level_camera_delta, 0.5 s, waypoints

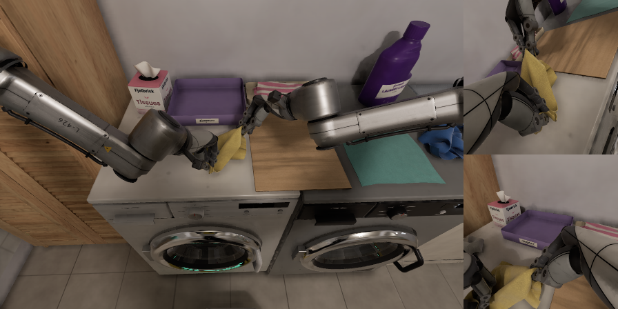R 34 436 479, -57 82 -9, -16 0 99, 0, tips 17 42 135, 26 53 135, 6 53 136, -11 51 132. L -70 497 394, 1 100 1, -51 1 -86, 0, tips 18 -46 132, 25 -60 135, 7 -59 134, -11 -55 131. Base. Head 0 49. Camera 550, 0 75 66, 100 0 0

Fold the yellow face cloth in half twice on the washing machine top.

R487466481501495495500t504533486i494483492m499490495r500501500 L463451518505523496500t501486494i498509497m500504499r500500500 B500500500
